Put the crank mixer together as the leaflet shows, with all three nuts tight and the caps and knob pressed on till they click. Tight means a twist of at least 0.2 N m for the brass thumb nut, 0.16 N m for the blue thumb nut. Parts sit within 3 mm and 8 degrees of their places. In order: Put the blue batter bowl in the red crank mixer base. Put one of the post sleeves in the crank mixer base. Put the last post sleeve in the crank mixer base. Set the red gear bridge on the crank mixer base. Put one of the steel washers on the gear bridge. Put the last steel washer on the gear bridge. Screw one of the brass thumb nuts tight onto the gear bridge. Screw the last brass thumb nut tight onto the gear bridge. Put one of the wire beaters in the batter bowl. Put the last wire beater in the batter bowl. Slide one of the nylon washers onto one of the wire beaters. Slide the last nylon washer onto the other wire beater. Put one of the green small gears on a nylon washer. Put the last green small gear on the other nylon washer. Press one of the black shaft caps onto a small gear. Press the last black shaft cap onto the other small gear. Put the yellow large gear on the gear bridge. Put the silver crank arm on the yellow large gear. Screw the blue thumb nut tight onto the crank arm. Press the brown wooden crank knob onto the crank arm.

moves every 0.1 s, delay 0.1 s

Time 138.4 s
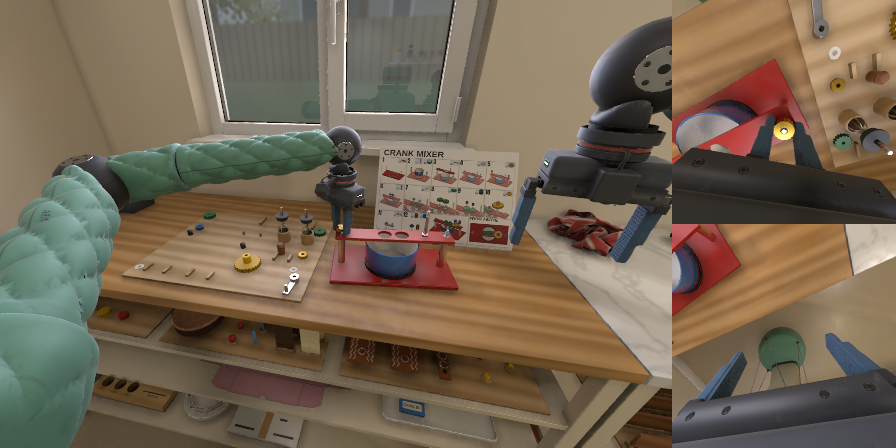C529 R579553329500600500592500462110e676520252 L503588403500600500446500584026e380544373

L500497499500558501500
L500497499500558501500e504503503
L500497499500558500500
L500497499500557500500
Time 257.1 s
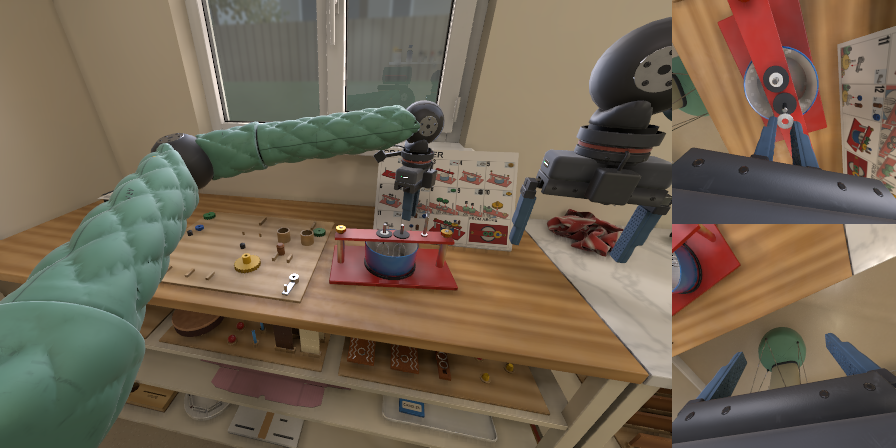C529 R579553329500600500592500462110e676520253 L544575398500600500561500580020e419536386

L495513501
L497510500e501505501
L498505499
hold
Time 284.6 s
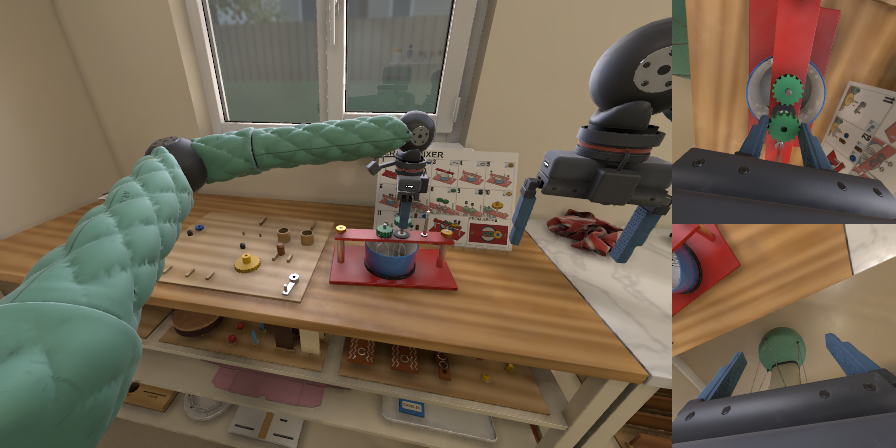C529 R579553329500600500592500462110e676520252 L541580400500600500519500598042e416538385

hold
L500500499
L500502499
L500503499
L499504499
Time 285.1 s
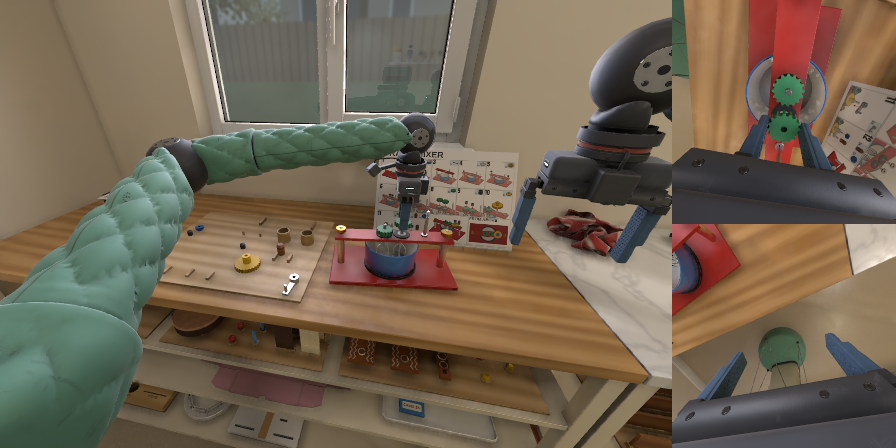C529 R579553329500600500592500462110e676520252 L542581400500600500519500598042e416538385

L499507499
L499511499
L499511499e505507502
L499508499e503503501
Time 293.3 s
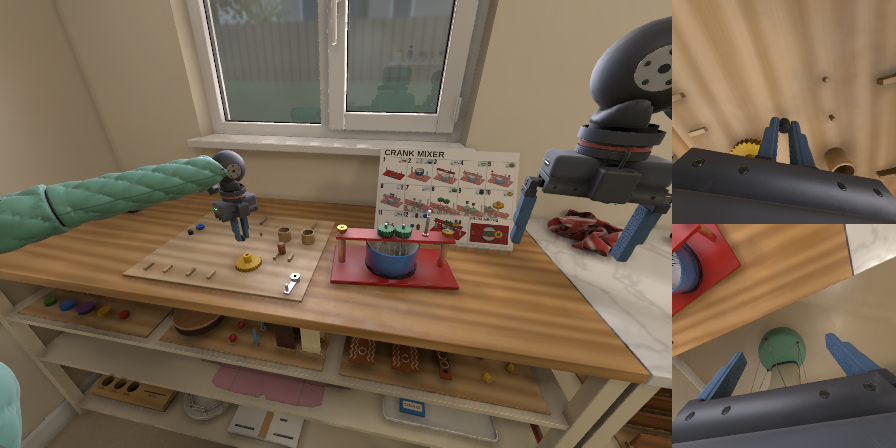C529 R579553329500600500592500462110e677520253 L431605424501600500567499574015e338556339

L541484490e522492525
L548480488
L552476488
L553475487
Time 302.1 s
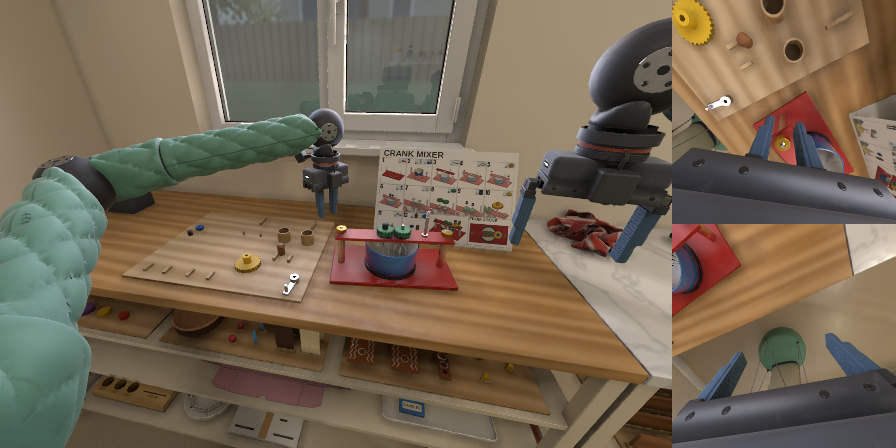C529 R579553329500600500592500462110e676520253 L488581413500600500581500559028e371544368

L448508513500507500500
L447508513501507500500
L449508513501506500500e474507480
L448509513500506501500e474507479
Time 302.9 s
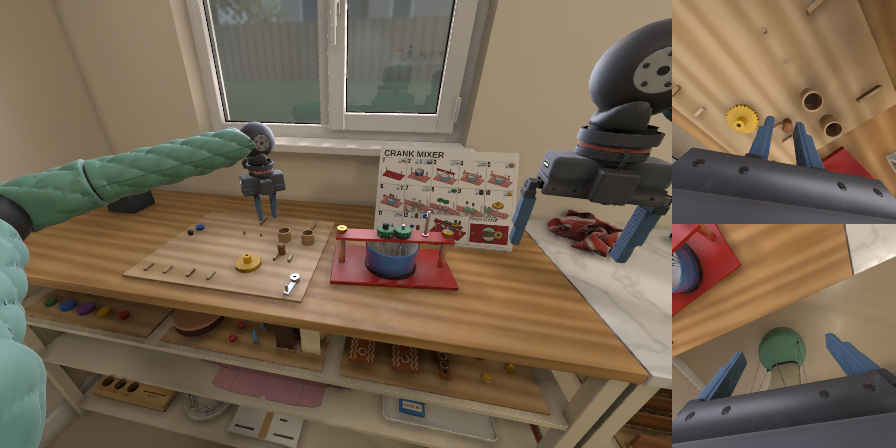C529 R579553329500600500592500462110e677520253 L444589426501600499591500542028e346552348

L448510513501507500500
L448510513501506501500
L449510513500506501500
L448510513500507500500
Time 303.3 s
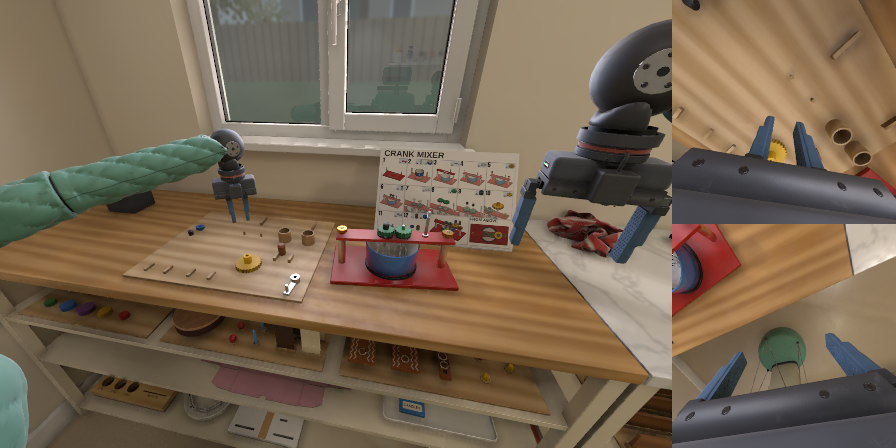C529 R579553329500600500592500462110e677520253 L423594432500600499594500533028e338555339

L448511513501507500500
L448510513501507500500e491502487
L448511513500507501500e493501490
L450510512500506501500e494502491
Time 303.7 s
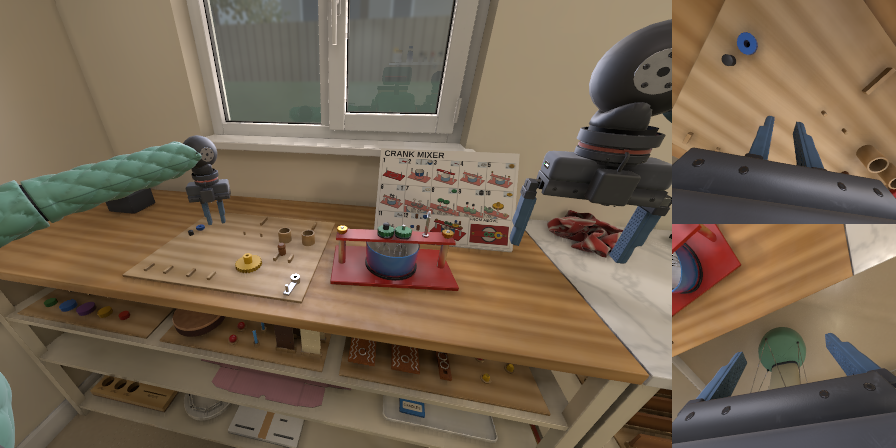C529 R579553329500600500592500462110e677520253 L401600438500600499597500523028e332556332

L452510512501506500500e496503494
L457508511501506500500
L465506508500505501500
L475504505500503501500
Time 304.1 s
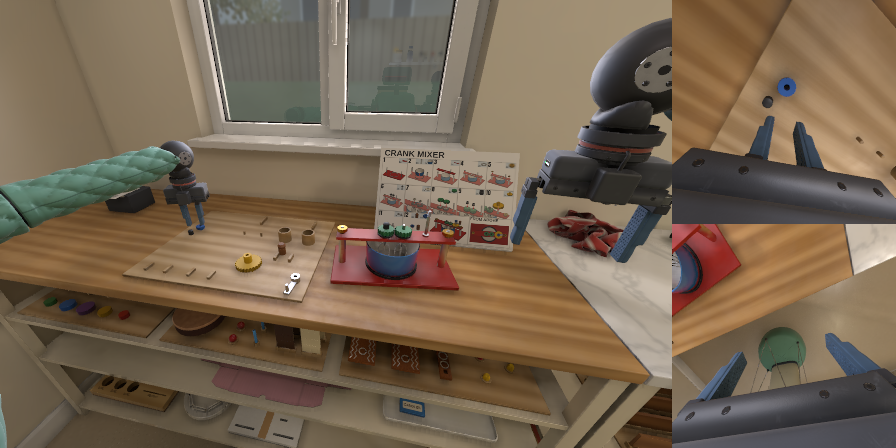C529 R580553329500600500592500462110e677520252 L383604443500600499599500515028e330557328

L482503504501502500500
L491500502501501500500
hold
hold
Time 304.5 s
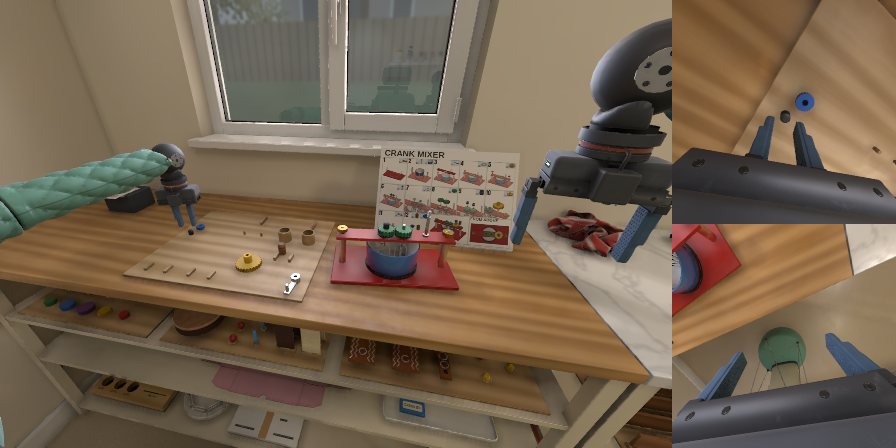C529 R580553329500600500592500462110e677520252 L379605444500600500599500513028e329557328

hold
hold
hold
L502498498
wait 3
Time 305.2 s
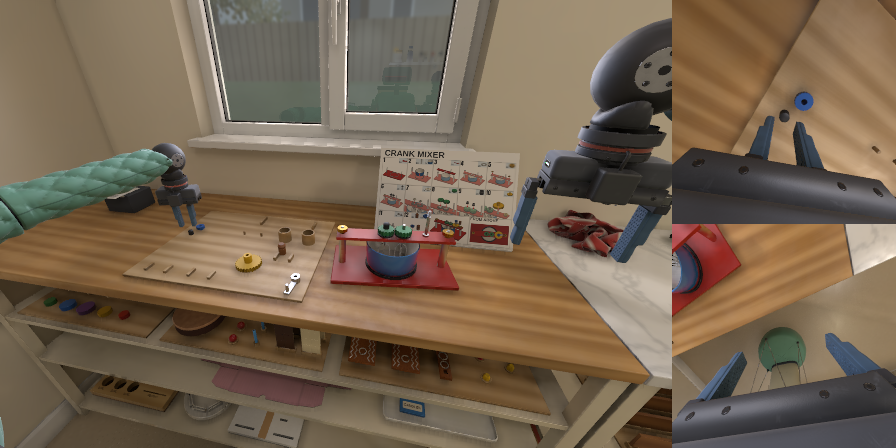C529 R580553329500600500592500462110e677520252 L379605444500600500599500513028e329557327

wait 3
L500503499
L500509500
L501513500
L501512499
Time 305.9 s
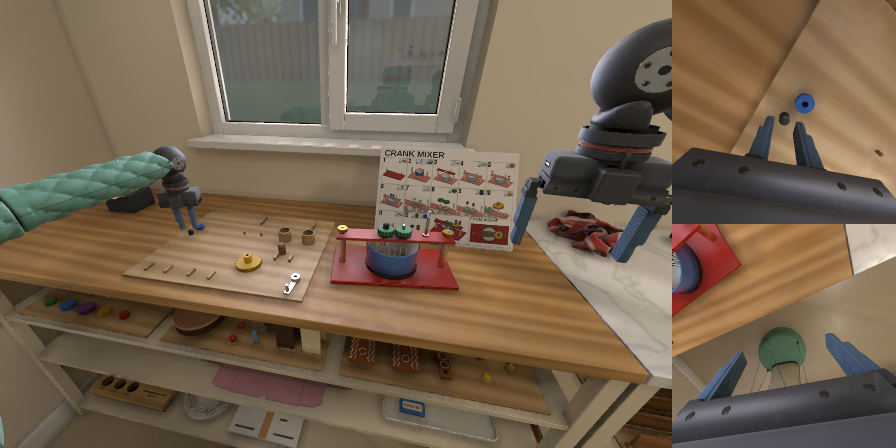C529 R580553329500600500592500462110e677520252 L379609445500600500599500514028e329558328

L501509499
L500506499
hold
hold
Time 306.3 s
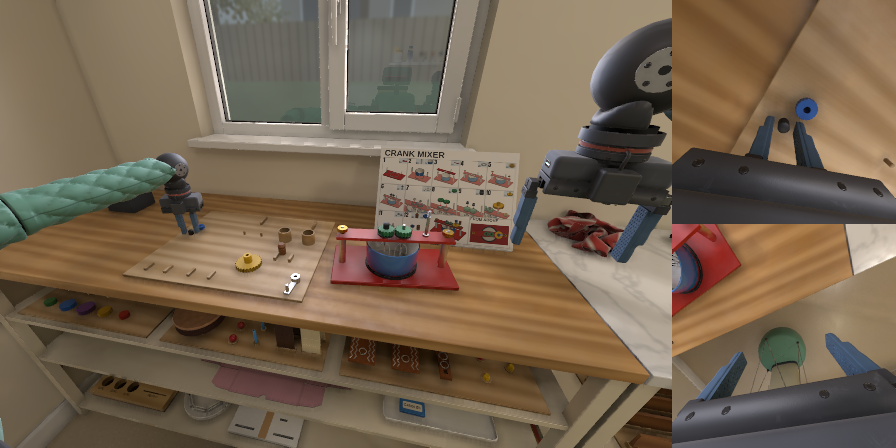C529 R580553329500600500592500462110e677520252 L379612445500600500599500513028e329558328

hold
L501498499500500500481
hold
hold
hold
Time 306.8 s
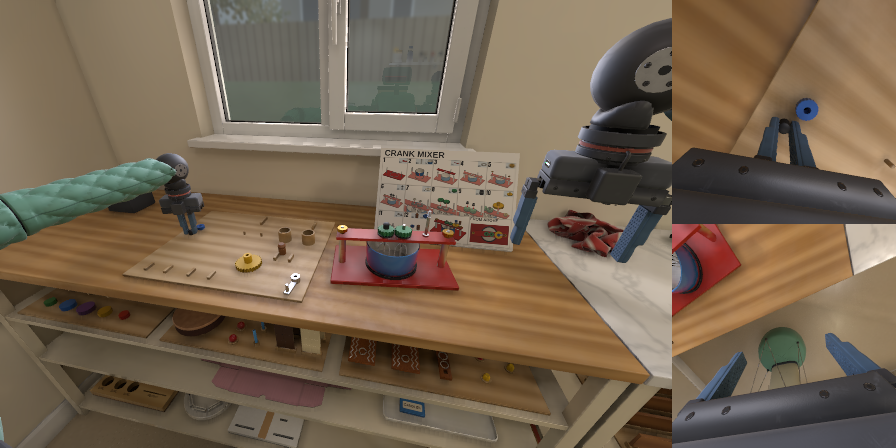C529 R580553329500600500592500462110e677520252 L379612445500600500599500514015e329558328

L500494498
L500488498
L501484499
L501483499
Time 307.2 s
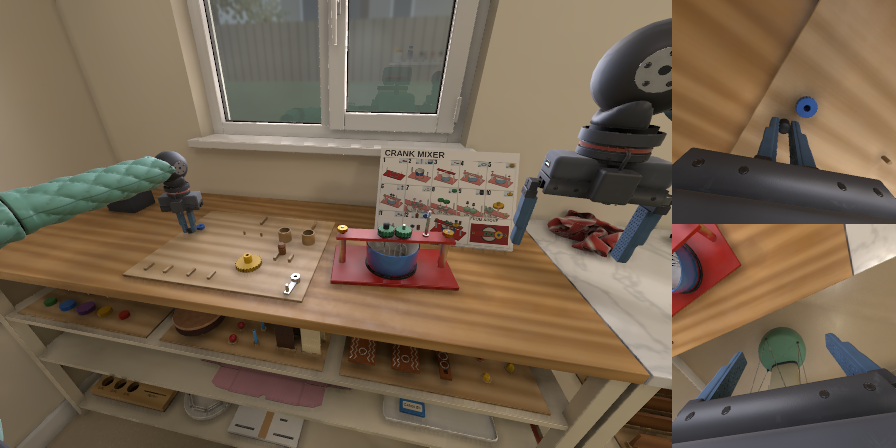C529 R580553329500600500592500462110e677520252 L379609445500600500599500514015e329558328

L501486499
hold
hold
hold
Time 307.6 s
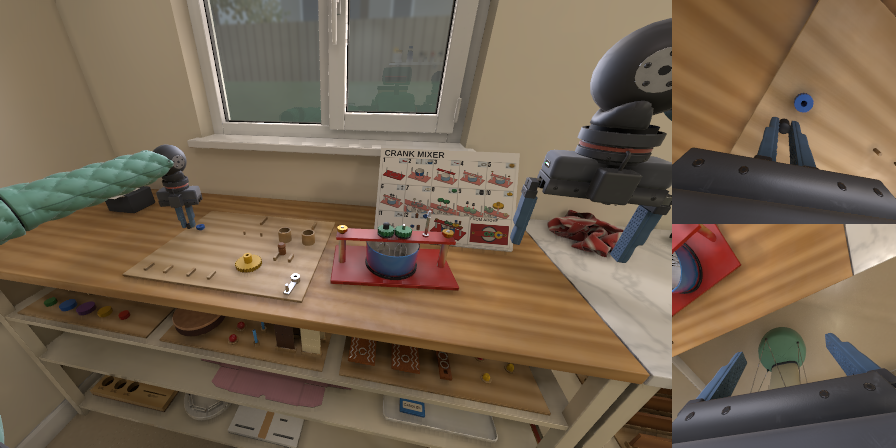C529 R580553329500600500592500462110e677520252 L379606445500600500599500514015e330558328

L510497496
L522495493
L535493490
L542491488e510496513
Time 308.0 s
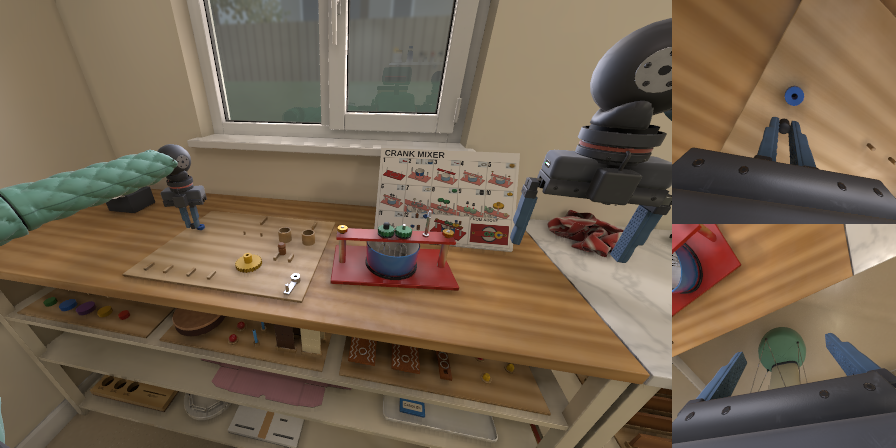C529 R580553329500600500592500462110e677520252 L387605443500600500599500514015e330558329

L550489486
L554486485
L556486483
L556486484
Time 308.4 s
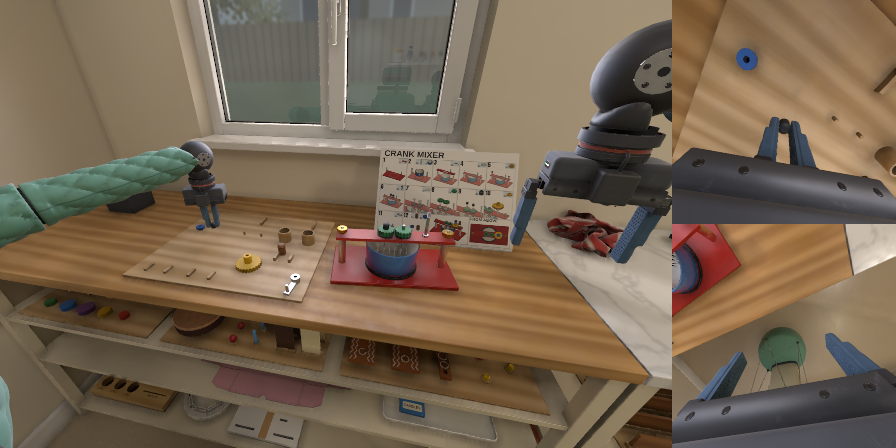C529 R580553329500600500592500462110e677520252 L408601437500600500599500513015e334556334

L556486484e518494523
L556485484
L555484484
L556485484
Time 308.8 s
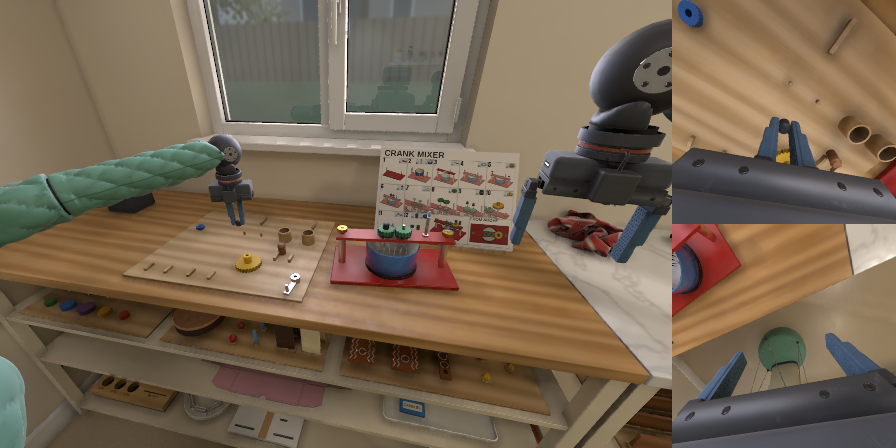C529 R579553329500600500592500462110e677520253 L431595430500600500599500514015e340554342

L556485485
L555485484e527492528
L557485484e531490530
L557484484e533490530
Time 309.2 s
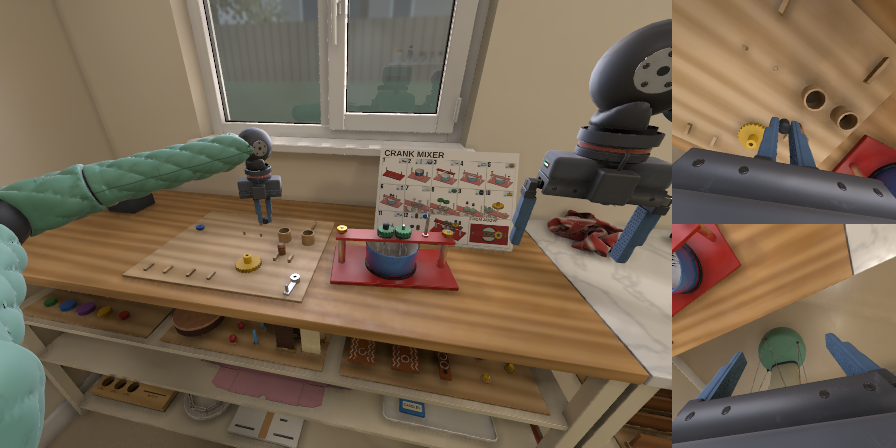C529 R579553329500600500592500462110e677520253 L454590424500600500599500514015e350551353

L555486484
L556485484
L556485484
L556485484e542490529
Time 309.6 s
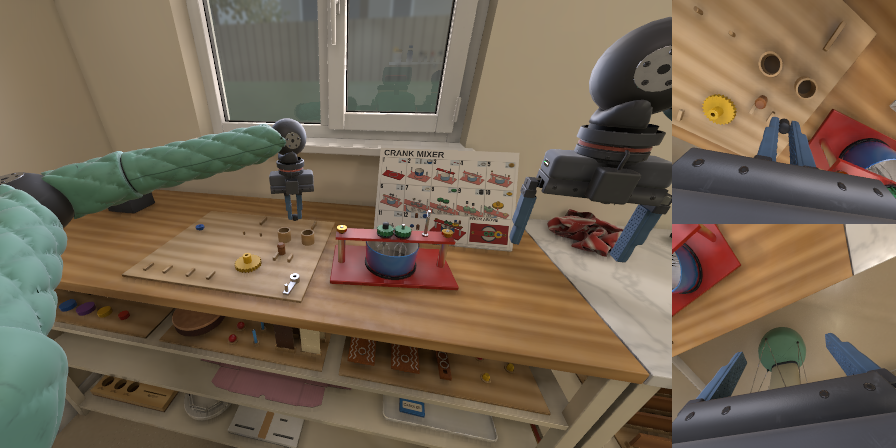C529 R579553329500600500592500462110e676520253 L476584418500600500599500514015e364548363

L556485483e544489528
L556485483e546490527
L556487484e548492526
L557487484e551491525
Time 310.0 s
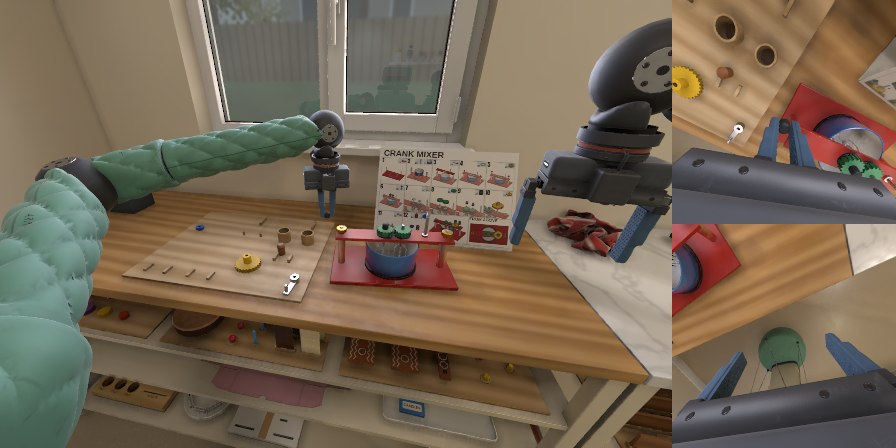C529 R579553329500600500592500462110e676520253 L499579411500600500599500514015e380543373

L556487484e552492523
L556487484e553492521
L555489484e554493519
L555490484e554493517
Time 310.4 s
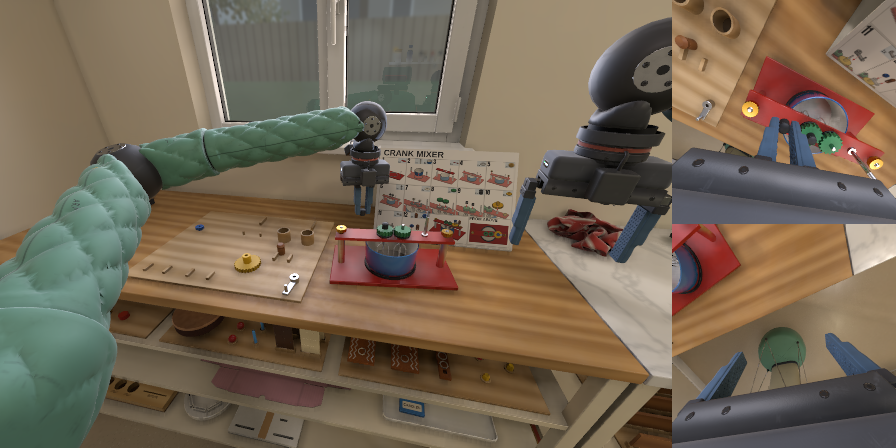C529 R579553329500600500592500462110e676520253 L522575405500600500599500513015e400539381

L548493486e547494513
L540496488
L528499491
L519500494
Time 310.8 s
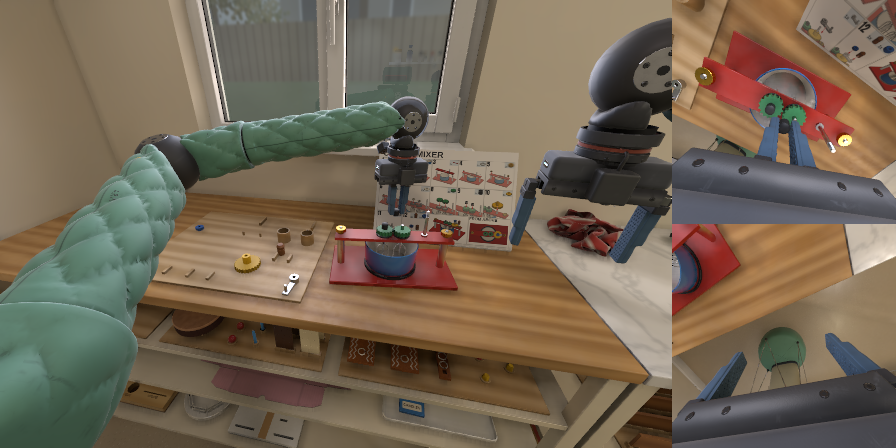C529 R579553329500600500592500462110e676520253 L539573400500600500599500513015e415536385

L509500497
hold
hold
hold
hold
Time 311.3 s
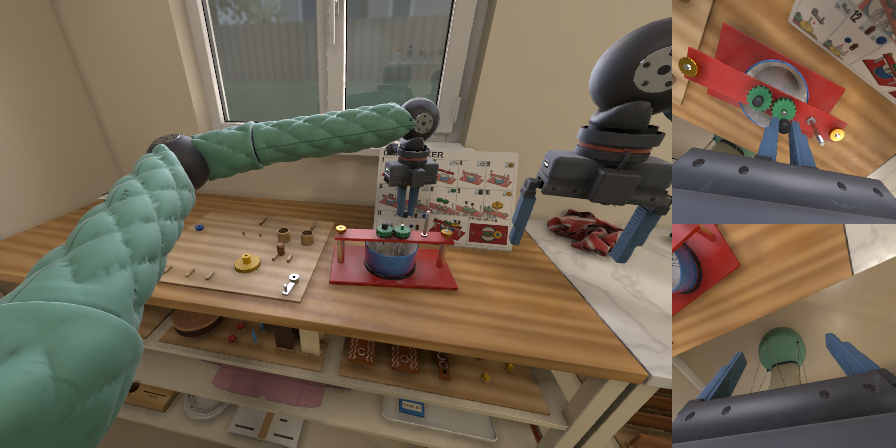C529 R579553329500600500592500462110e676520252 L542574399500600500599500513015e418536385

hold
L498499500
hold
L498499499
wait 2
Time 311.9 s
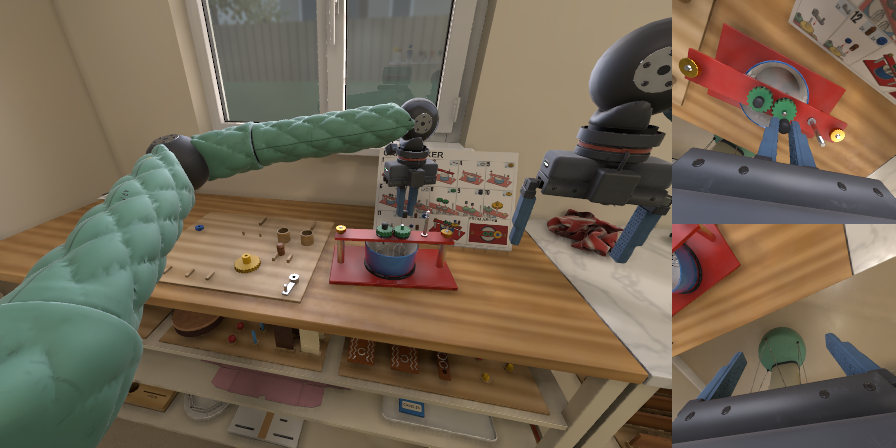C529 R579553329500600500592500462110e676520252 L542574399500600500599500513015e417537385

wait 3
L499505500
L499511501
L499514501
L499510501500501500500
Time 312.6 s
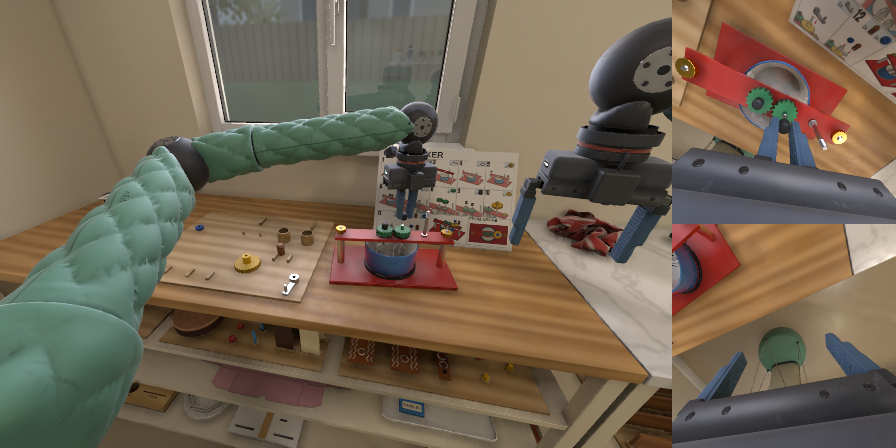C529 R579553329500600500592500462110e676520253 L542577400500600500599500513015e417539386

L499505499
L499500499500500500500
hold
hold
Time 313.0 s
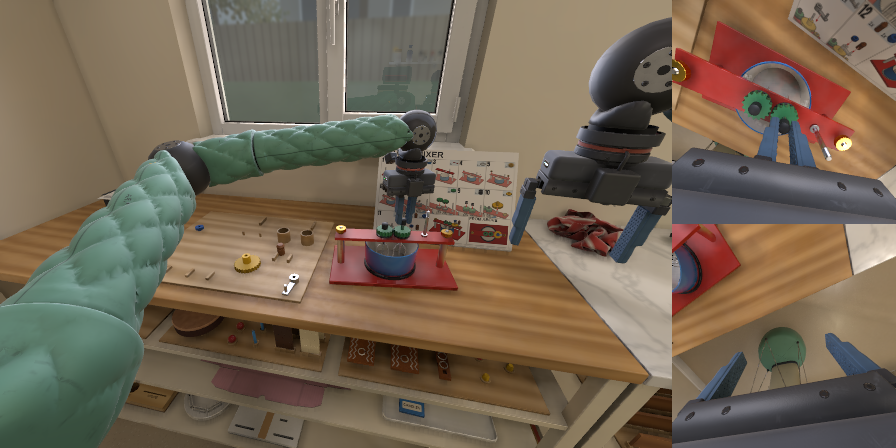C529 R579553329500600500592500462110e676520252 L542579400500600500599500513015e417540386

L500501499
L500502499
L499503499
L499502499
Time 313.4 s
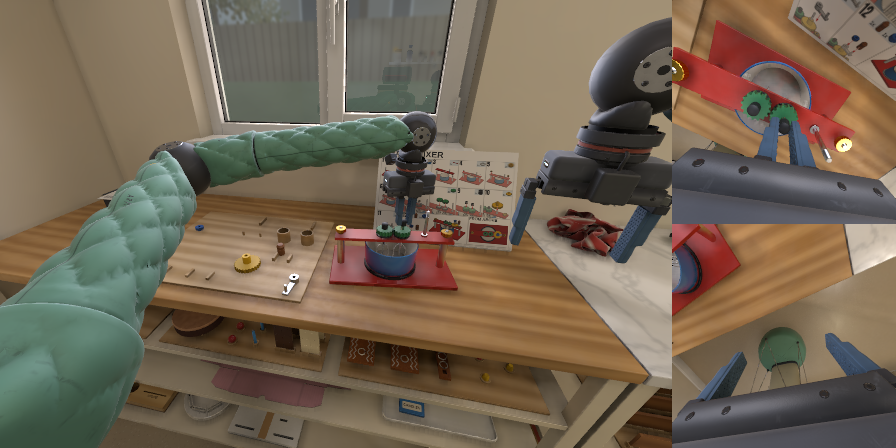C529 R579553329500600500592500462110e676520252 L542581400500600500599500513015e417540386

L499505499e504503501
L499507499
L499507499
L499505499
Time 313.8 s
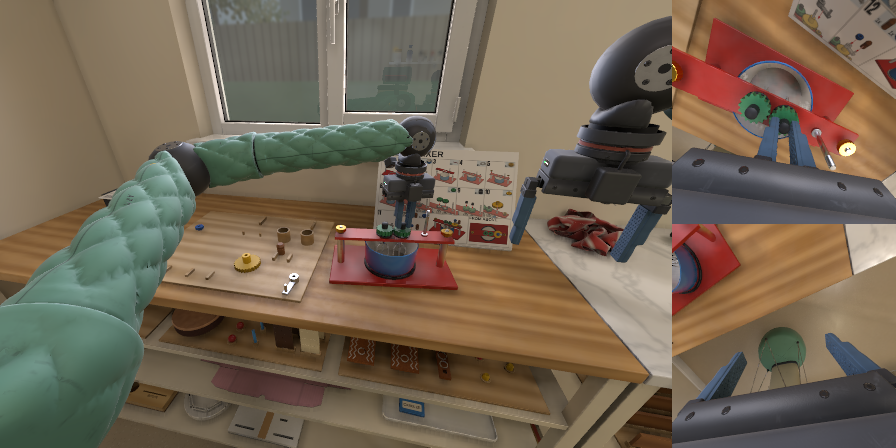C529 R579553329500600500592500462110e676520253 L542583400500600500599500513015e417540386

L499504499
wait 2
L499502499
L499500499
L499498499
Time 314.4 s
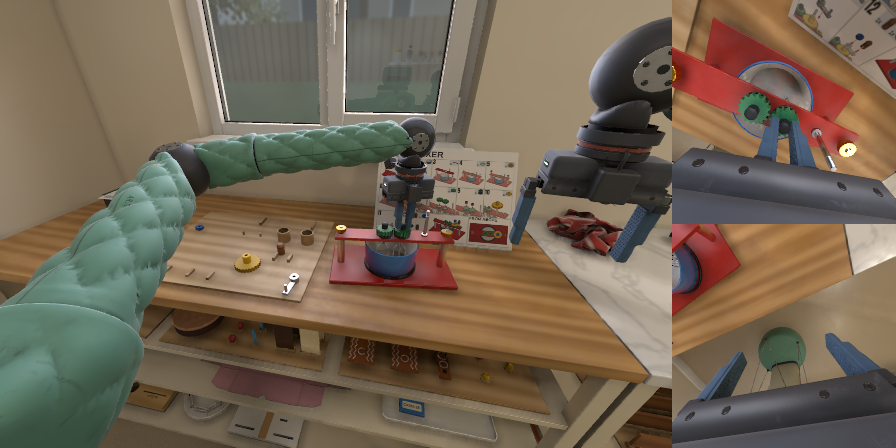C529 R579553329500600500592500462110e676520253 L542583400500600500599500513015e417540386

L499496499
hold
L499496499
hold
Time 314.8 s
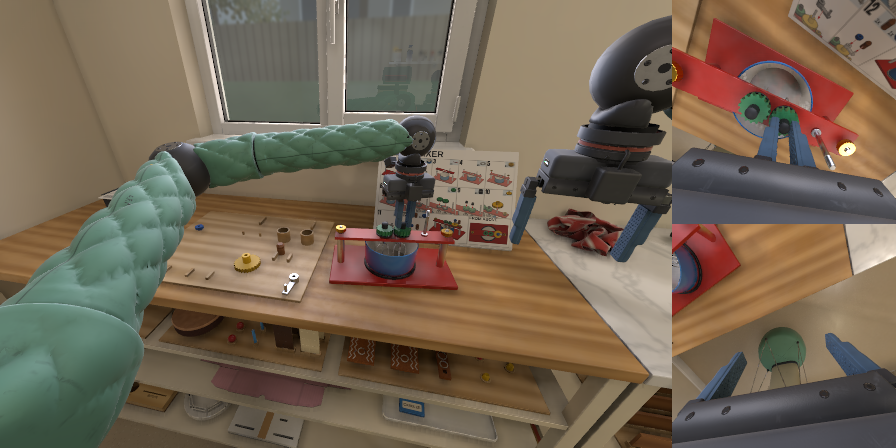C529 R579553329500600500592500462110e676520252 L542582400500600500599500513015e417540386

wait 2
L499500499
L499501499
L499501499
hold
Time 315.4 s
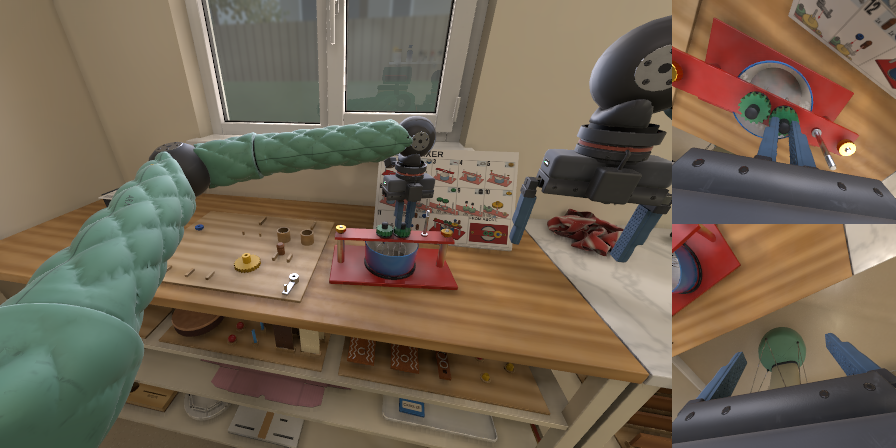C529 R579553329500600500592500462110e676520252 L542583400500600500599500513015e417541386

hold
L499499500500500500514
L499499500500500500509
hold
hold
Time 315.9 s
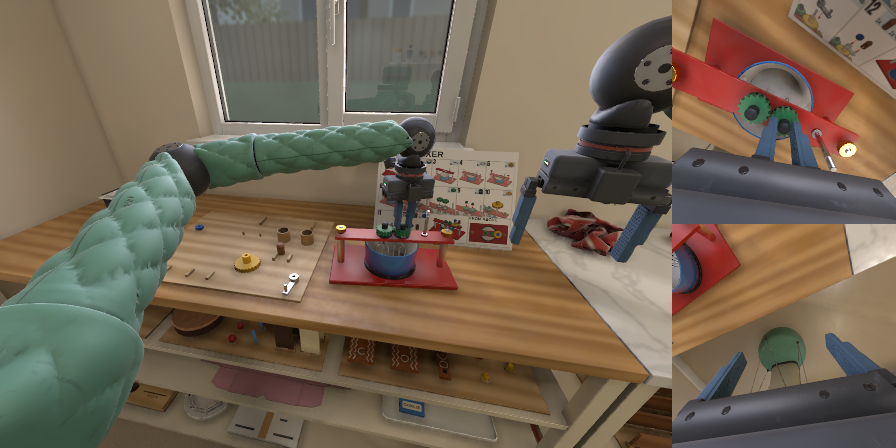C529 R579553329500600500592500462110e676520252 L542583400500600500599500513026e417541386

hold
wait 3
L499491499500500500510
L498483499
L490482499500498500500
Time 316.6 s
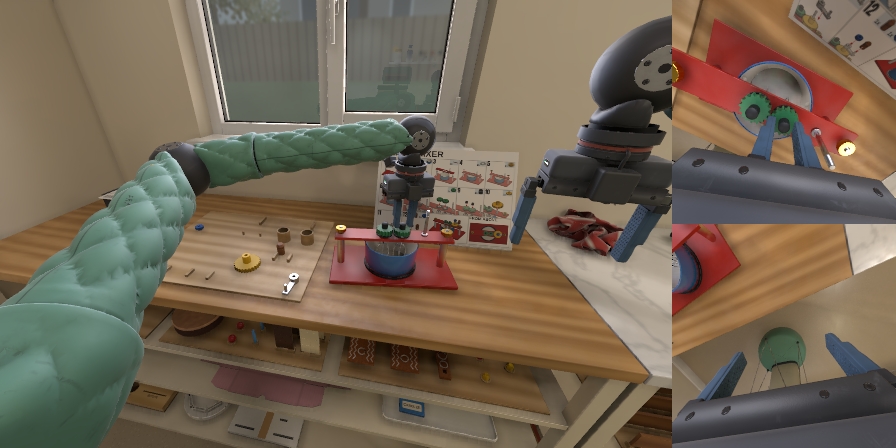C529 R579553329500600500592500462110e676520252 L542580400500600500599500513030e417539385

L481487499500496500500e487497497
L468492500500494500500e474499494
L458496499500493500500e464502491
L449500500500491500500e457506488
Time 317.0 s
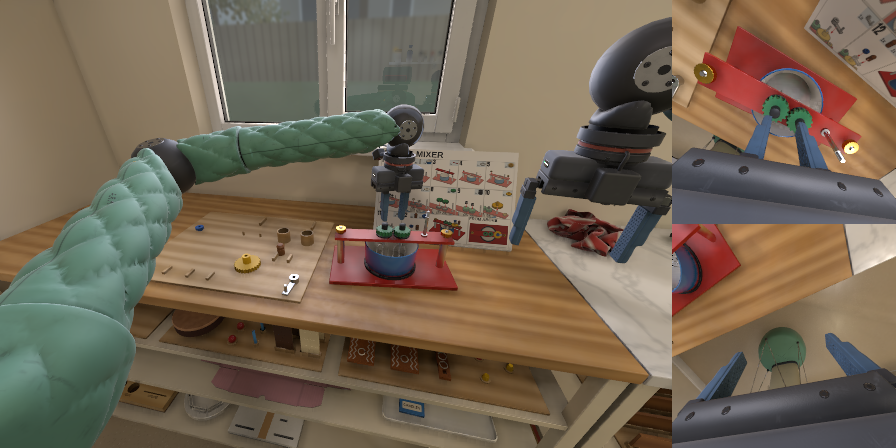C529 R579553329500600500592500462110e676520252 L530577400500600500598500520034e406538383

L443502500500489500500e452509485
L442504500500489500500e452511483
L442506499499489500500e451511480
L442507499499489500500e453511478
